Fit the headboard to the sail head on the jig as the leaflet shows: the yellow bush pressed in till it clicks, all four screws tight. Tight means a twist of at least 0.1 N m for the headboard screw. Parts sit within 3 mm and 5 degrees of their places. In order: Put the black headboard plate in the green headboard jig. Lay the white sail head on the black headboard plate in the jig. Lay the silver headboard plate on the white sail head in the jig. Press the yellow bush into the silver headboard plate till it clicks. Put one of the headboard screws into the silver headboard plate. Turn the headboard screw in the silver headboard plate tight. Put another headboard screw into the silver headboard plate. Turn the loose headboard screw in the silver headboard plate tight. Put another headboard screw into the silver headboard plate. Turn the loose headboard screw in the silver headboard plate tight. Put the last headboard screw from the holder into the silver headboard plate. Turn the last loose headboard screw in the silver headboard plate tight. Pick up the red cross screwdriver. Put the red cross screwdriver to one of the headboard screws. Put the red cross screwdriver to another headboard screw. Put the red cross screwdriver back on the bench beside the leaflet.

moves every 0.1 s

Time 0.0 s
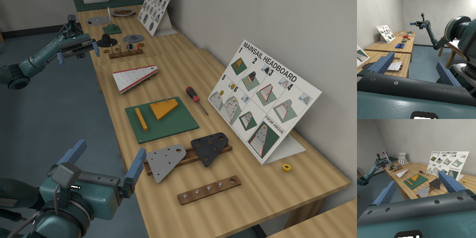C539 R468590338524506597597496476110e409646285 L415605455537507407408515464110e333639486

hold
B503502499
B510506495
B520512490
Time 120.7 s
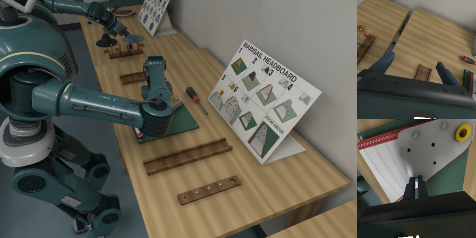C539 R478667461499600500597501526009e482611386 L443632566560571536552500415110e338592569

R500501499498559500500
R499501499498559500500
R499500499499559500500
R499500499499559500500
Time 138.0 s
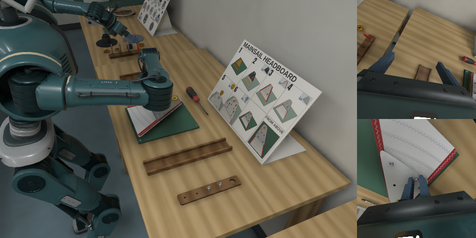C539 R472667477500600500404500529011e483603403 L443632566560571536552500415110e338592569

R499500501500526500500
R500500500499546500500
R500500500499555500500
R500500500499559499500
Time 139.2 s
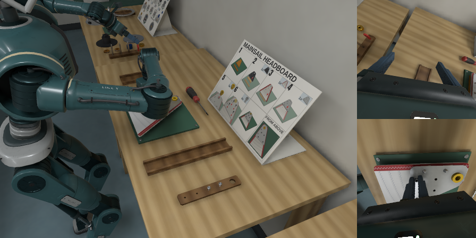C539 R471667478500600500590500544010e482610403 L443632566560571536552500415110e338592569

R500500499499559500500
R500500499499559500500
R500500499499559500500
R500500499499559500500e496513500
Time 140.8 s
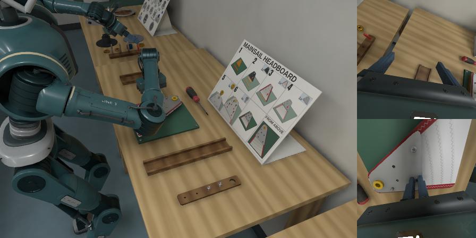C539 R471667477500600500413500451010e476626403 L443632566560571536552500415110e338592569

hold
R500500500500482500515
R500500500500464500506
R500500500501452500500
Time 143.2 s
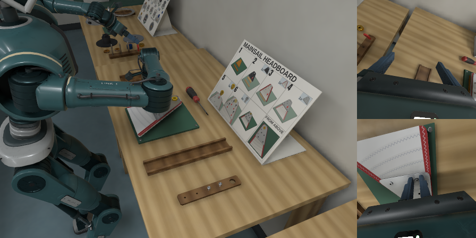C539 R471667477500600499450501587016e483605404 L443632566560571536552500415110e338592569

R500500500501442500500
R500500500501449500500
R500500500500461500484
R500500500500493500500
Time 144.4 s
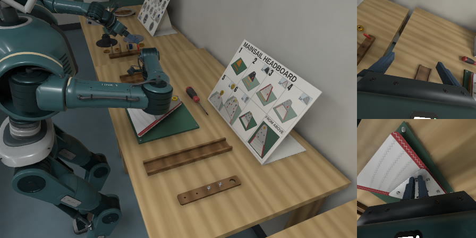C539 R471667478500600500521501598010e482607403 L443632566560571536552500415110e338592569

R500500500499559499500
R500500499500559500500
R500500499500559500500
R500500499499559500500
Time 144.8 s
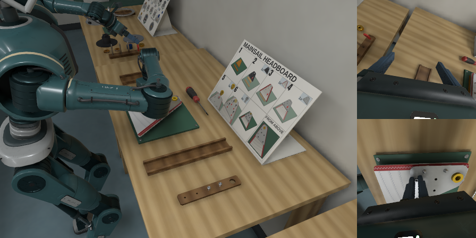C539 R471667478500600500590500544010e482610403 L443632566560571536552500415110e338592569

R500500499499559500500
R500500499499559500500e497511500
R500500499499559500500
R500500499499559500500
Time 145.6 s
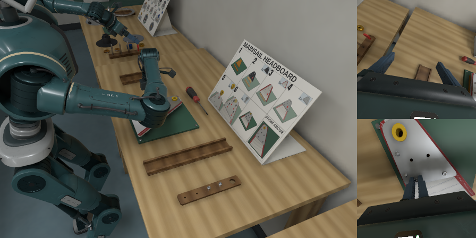C539 R472667478500600500523500403010e479618403 L443632566560571536552500415110e338592569

R499500500499559500500
R499499500499558500500
R500499500500557501500
R500499500500552501500
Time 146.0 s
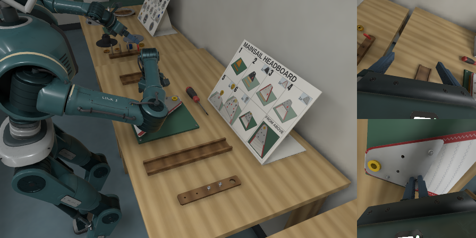C539 R472667477500600500439500420010e477623403 L443632566560571536552500415110e338592569

R500500500499540500514
R500500500500507500506
R500499500500474500500
R500500500500454500500
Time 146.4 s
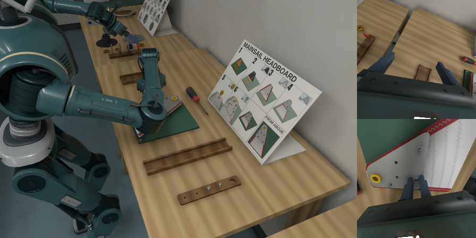C539 R472667477500600500428500430016e477623403 L443632566560571536552500415110e338592569

R500500500500444500500
R500500500501441500500
R500500500501441501500
R500500500500441500500
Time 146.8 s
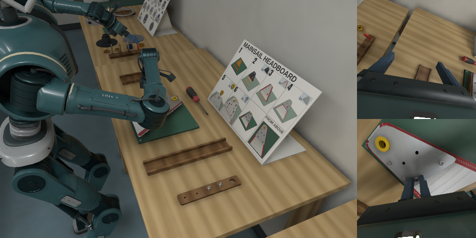C539 R472667477500600500508500400016e479618403 L443632566560571536552500415110e338592569

R500500500501441500500
R500500500501441500500
R499500500500441500500
R499499500500441500500
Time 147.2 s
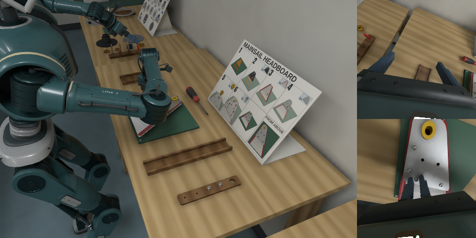C539 R472667477500600499583499444016e481614403 L443632566560571536552500415110e338592569

R500500500501441501500
R501500500501441501500
R500500500501441500500
R500500500501441500500
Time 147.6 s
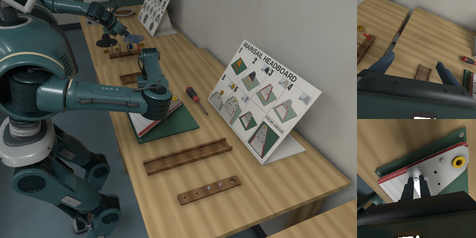C539 R472667477500600500595500530016e482610403 L443632566560571536552500415110e338592569

R500500500500441500500
R500500500500441500500
R500499500501441500500
R499500500501441501500
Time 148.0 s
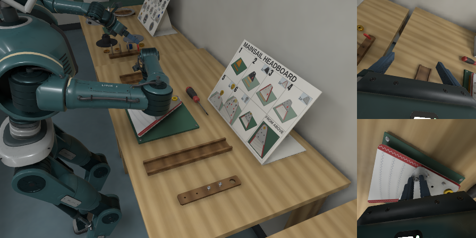C539 R472667477500600500537500593016e482607403 L443632566560571536552500415110e338592569

R500500500500441501500
R500500500500441500500
R500500500501441500500
R500499500501441500500
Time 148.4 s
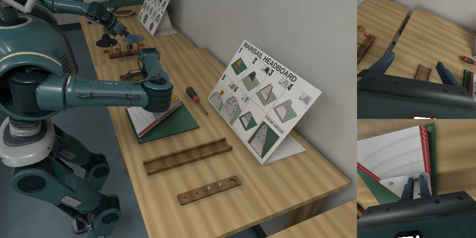C539 R471667477500600500450500587016e483604403 L443632566560571536552500415110e338592569

R500499500501442500500
R499500500500449500500
R500500500500458500500
R500500501500476500500
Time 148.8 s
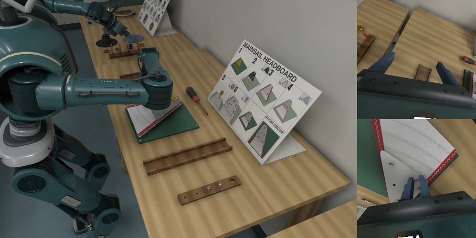C539 R471667477500600500404500527016e483602404 L443632566560571536552500415110e338592569

R500500500500492500500
hold
hold
R500500500500518500484
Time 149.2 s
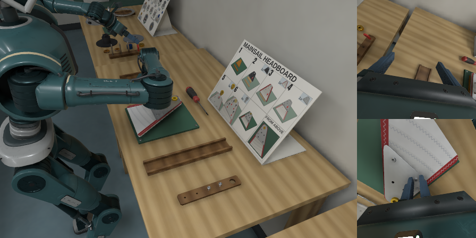C539 R471667477500600499402500520016e483602404 L443632566560571536552500415110e338592569

R500500500500536500500
R500500500500548500500
R500500500499556500500
R500501500499558500500
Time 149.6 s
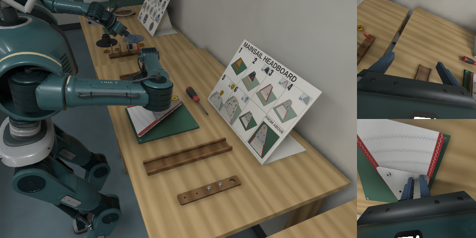C539 R471667477500600500437500578013e483604403 L443632566560571536552500415110e338592569

R500501500499558500500
R500501500500559500500
R501500500500559500500
R501500500499559500500
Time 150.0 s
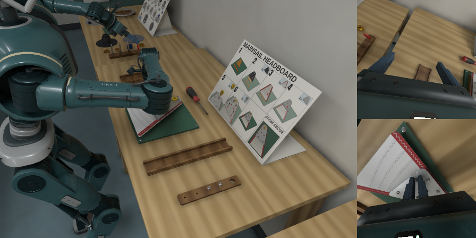C539 R471667478500600500521500598009e482606403 L443632566560571536552500415110e338592569

R501500500499559500500
R500500500499559499500
R500500499499559499500
R500500499499559500500
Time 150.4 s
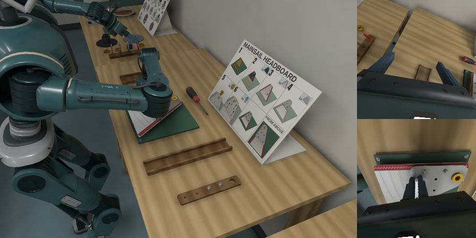C539 R471667478500600500589500545009e482609403 L443632566560571536552500415110e338592569

R500500499500560500500e497512499
R500500499499559500500
R500500499499558500500
R500500499499559500500
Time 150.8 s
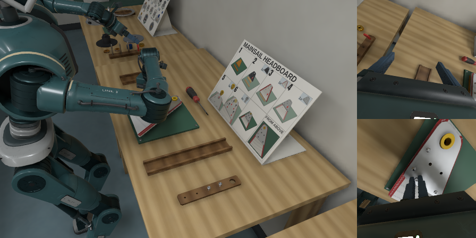C539 R472667478500600500591500458009e481614403 L443632566560571536552500415110e338592569

R500500499499559500500
R499500499499559500500
R499500499499559500500
R499500500499559500500
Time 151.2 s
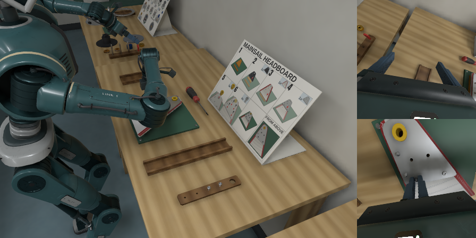C539 R472667477500600500523500403009e479618403 L443632566560571536552500415110e338592569

R499500500499559500500
R500500500499559500500
R500500500500557500500
R500500500500552500500
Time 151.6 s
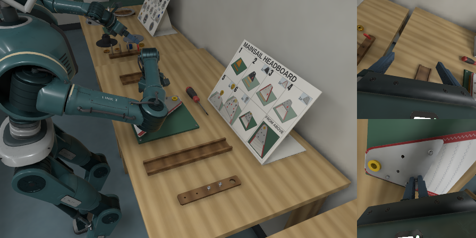C539 R472667477500600500439500421009e477622403 L443632566560571536552500415110e338592569

R500500500500540500515
R500500500500507500507
R500500500500474500500
R500500500500453500500
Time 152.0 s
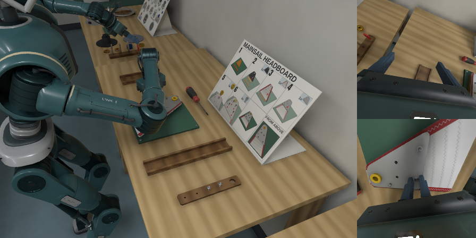C539 R472667477500600500429500430016e477623403 L443632566560571536552500415110e338592569

R500500500500444501500
R500500500500442501500
R500500500501441500500
R500500500501441500500
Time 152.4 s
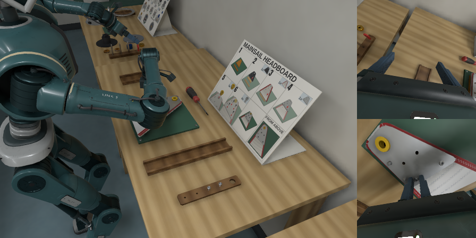C539 R472667477500600499507499400016e479618403 L443632566560571536552500415110e338592569

R499500500501441500500
R500500500501441500500
R500500500500441500500
R500500500500441500500
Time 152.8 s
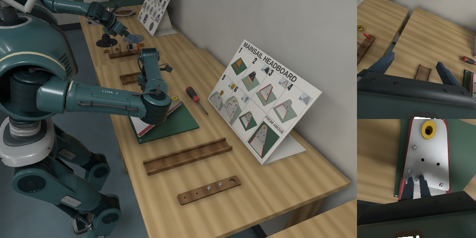C539 R472667477500600499583499444016e481614403 L443632566560571536552500415110e338592569

R499500501501441501500
R500500500501441501500
R500500500501441500500
R500500500501441500500
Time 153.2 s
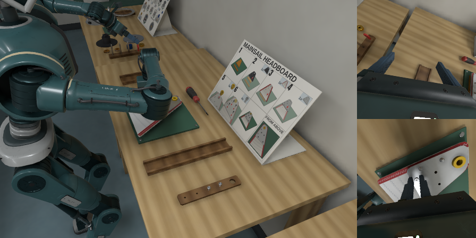C539 R471667477500600500596500529016e482610403 L443632566560571536552500415110e338592569

R500500500500441500500
R500500500500441500500
R500499500501441500500
R500500500501441501500
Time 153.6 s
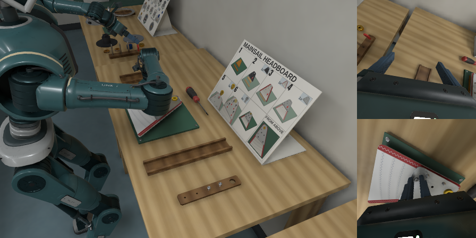C539 R471667477500600500537500593016e482607403 L443632566560571536552500415110e338592569

R500500500500442501500
R500500500500448500500
R500500500501461500484
R500500500501493500500
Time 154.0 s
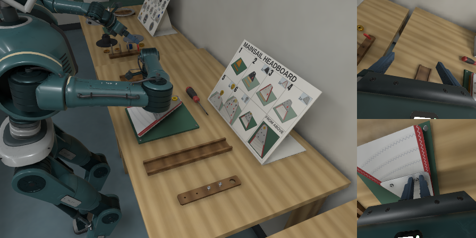C539 R471667477500600500463500593011e483605403 L443632566560571536552500415110e338592569

R500500500500526500500
R500500500499547500500
R500500500499556500500
R500500500499559500500
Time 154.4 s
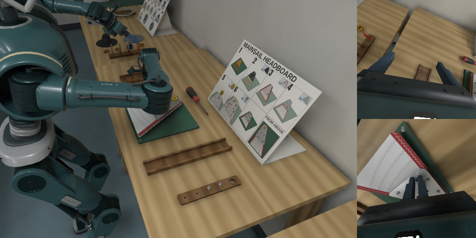C539 R471667478500600500521500598009e482606403 L443632566560571536552500415110e338592569

R500500500499559500500
R500500500499559500500
R500500499499559499500
R500500499499559499500
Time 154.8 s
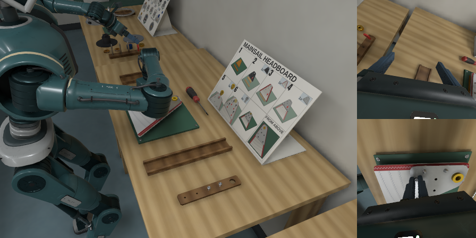C539 R472667478500600500590500544009e482609403 L443632566560571536552500415110e338592569

R500500499499559500500
R500500499500559500500
R500500499499559500500
R500500499499559500500e497512500
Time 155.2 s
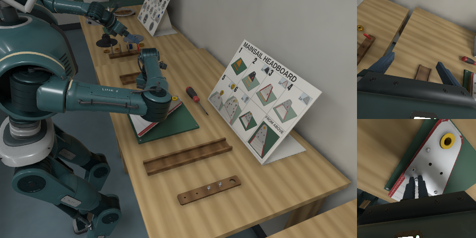C539 R472667478500600500591500457009e481612403 L443632566560571536552500415110e338592569

R500500499499559500500
R500500499499559500500
R499500499499559500500
R499500500499559500500
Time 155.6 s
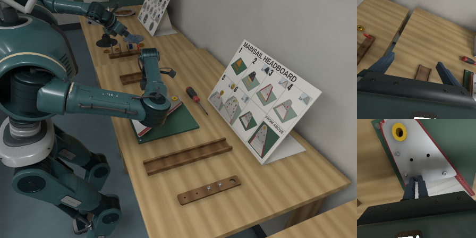C539 R472667477500600500523500403009e480617403 L443632566560571536552500415110e338592569

R500500500499559500500
R500500500499559500500
R500500500499558500500
R500500500500551500500
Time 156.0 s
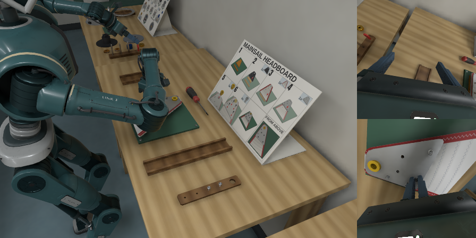C539 R472667477500600499439499421009e478622403 L443632566560571536552500415110e338592569

R500500500500542500500
R500500500500525500500
hold
hold
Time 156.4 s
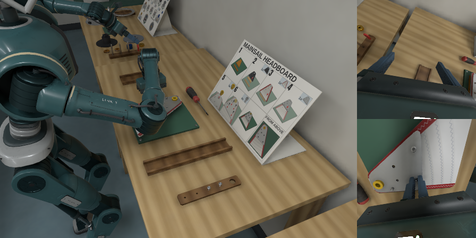C539 R471667477500600500413500451009e477624403 L443632566560571536552500415110e338592569

hold
R500500500500500500514
R500500500500500500511
hold
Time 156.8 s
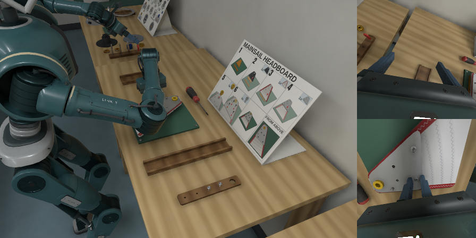C539 R471667477500600500413500451020e477624403 L443632566560571536552500415110e338592569

hold
R501495499500499500500
R502486497500498500500
R505482489500494500500
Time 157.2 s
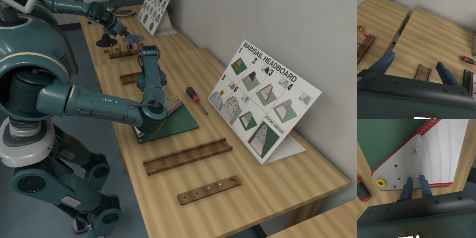C539 R472663476500600500414500449020e477623403 L443632566560571536552500415110e338592569

R510486478500487500505
R517493466500479500500
R522498456500473500500
R525501448500469500497
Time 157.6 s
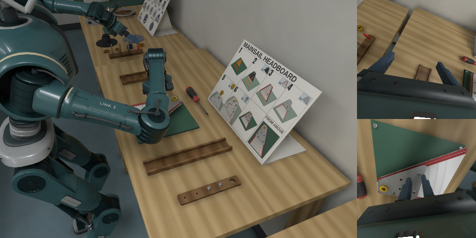C539 R480661460500600500437500423025e480619389 L443632566560571536552499415110e338592569

R527502444500466500500
R527502443500465500500
R528501443500464500500
R527501444500464500500
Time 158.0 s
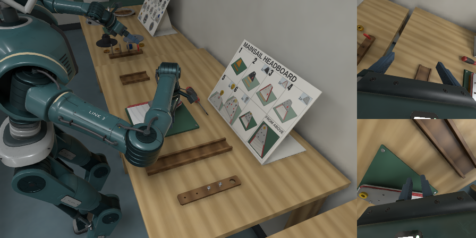C539 R493661435500600500485500401022e477614364 L443632566560571536552499415110e338592569

R528502443500465500500
R528502443500465500500
R528502443500464500500
R528502444500464500500
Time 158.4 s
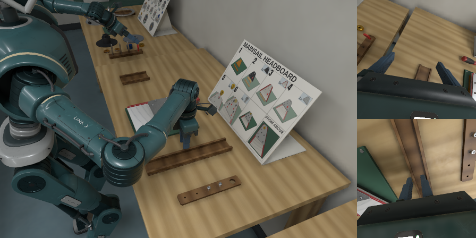C539 R505662410500600500537501407022e469608346 L443632566560571536552499415110e338592569

R528502444500465500500
R527502445500466500500
R526502447500467499500
R523505454500471499500
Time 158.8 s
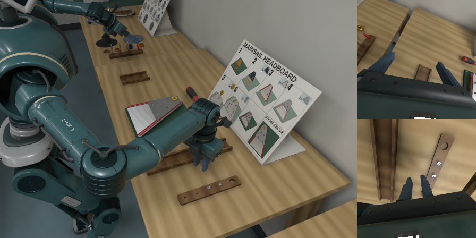C539 R517663386500600500577501436022e462604336 L443632566560571536552500415110e338592569

R518509462500476500500
R513512474500483500500
R507514486499491499500
R503512494499496499500
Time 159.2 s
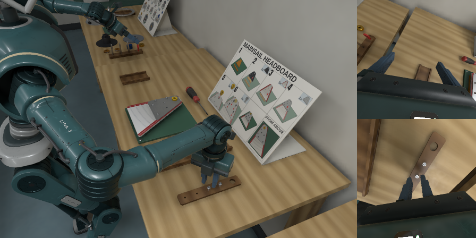C539 R522669376500600500589500454022e460604334 L443632566560571536552500415110e338592569

R501506498
hold
R500500500500500500500
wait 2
R500505501
